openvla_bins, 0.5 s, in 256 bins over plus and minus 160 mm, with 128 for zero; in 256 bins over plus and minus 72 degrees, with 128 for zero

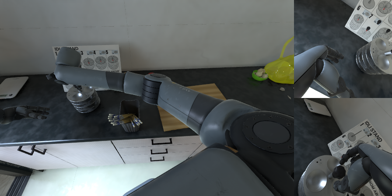R -375 -77 658, 1 63 77, -66 -58 48, 28, tips 17 16 123, 26 77 125, 6 44 75, -13 41 67. L -499 78 593, 81 25 54, 52 14 -84, 96, tips 17 13 122, 29 -106 123, 6 -107 125, -18 -107 121. Camera 657, 0 -64 -77

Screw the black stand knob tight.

126 128 129 128 86 77 74 128 128 128 128 128 128 128 128 128 128 128 128 128 128 128 128 128 128 255 128 128 128 128 128 128 128 128 128 128 128 128
